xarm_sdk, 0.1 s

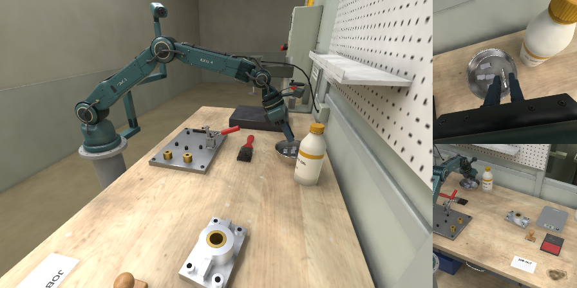R 711 107 108, 51 -1 -86, -3 -100 0, 17. Camera 653 -563 413, -26 85 -47, 96 29 -2
arm.set_servo_cartesian([710.6, 107.1, 108.3, -180.0, -30.5, -1.5])
arm.set_gripper_position(133)

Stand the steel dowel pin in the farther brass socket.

arm.set_servo_cartesian([722.7, 116.3, 93.2, -180.1, -31.1, -1.3])
